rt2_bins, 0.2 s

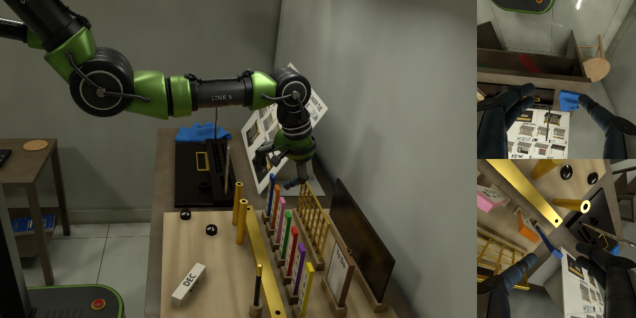R 649 -124 944, -18 41 -90, -74 54 39, 59, tips 0 -39 145, 12 37 146, -12 37 146. L 233 295 960, 48 0 -88, 0 100 0, 67, tips 0 42 146, 12 -41 147, -12 -42 147. Base. Camera 414 -915 1423, 16 86 -48, 99 -14 7

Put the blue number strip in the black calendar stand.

0 128 128 127 128 128 128 135 128 128 128 128 128 128 128 128 128 128 128 128 128 128 128 121 128 128 128 128 128 128 128 128 128 128 128 128
